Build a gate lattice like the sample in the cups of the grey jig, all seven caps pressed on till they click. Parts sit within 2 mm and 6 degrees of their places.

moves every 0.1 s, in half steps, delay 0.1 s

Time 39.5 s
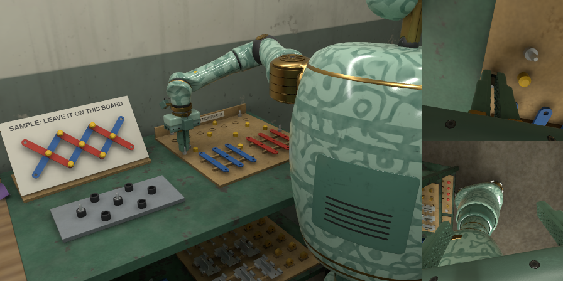C525 R675581474500600500582500443110e715540415 L472653549500600500584500555006e540573559

L472444468
L452454444
L437474428
L430490421
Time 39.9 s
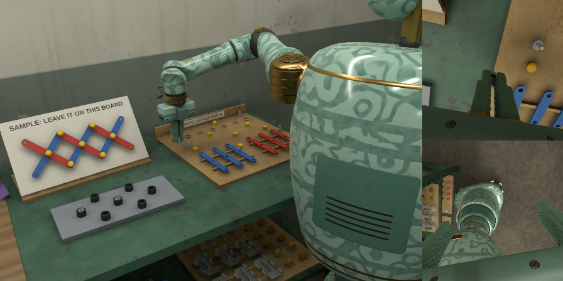C525 R676581474500600500582500443110e715540415 L467642543500600500584500555006e535568558

L428496419
L428498419
L428498419
L427500418
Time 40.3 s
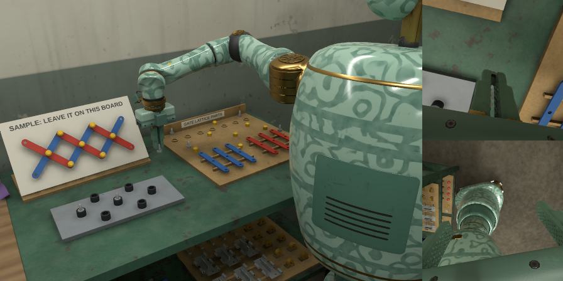C525 R675581474500600500582500443110e715540415 L453641527501600500584499555006e517570554

L428500419
L430500418
L431498419
L430498418
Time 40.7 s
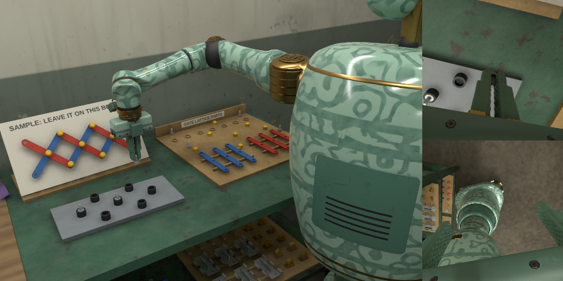C525 R675581474500600500582500443110e715540415 L436641507501600500584499555006e495572541

L428498419
L428500422
L432504426
L439512434
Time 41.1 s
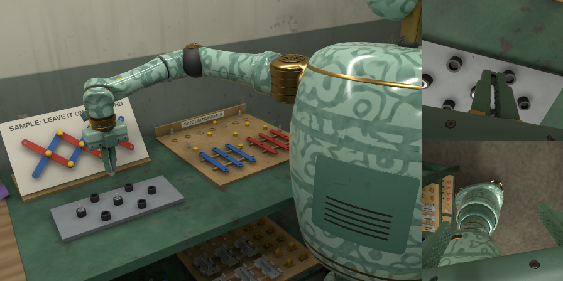C525 R675581474500600500582500443110e715540415 L423641493501600500584499555006e484574530

L460526455
L479536478
L493532496
L500522500
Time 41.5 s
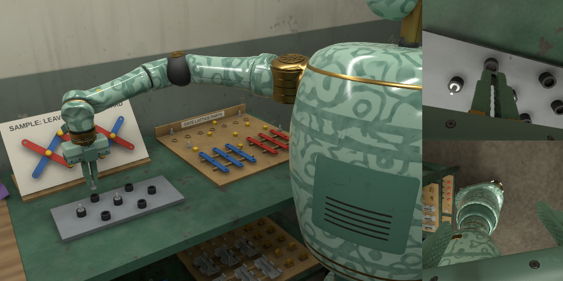C525 R675581474500600500582500443110e715540415 L414646482501600500584499555006e476576517

L501514501
L500508500
hold
hold
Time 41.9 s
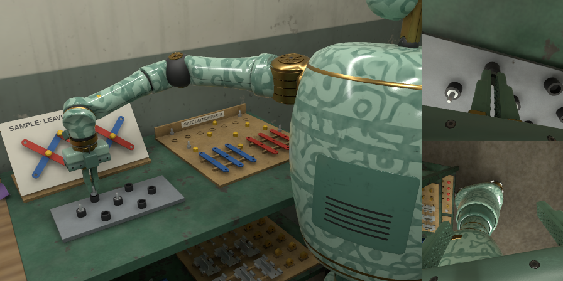C525 R675581474500600500582500443110e715540415 L414649482501600500584499555006e475576517

L500500500
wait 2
L499502501
L500504503
hold
L500502500
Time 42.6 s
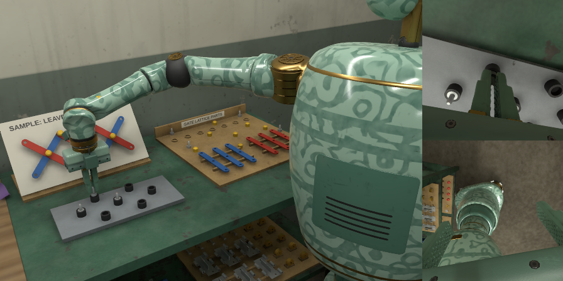C525 R675581474500600500582500443110e715540415 L414650482500600500584499555006e475576517

L500502500
L500502500
hold
hold
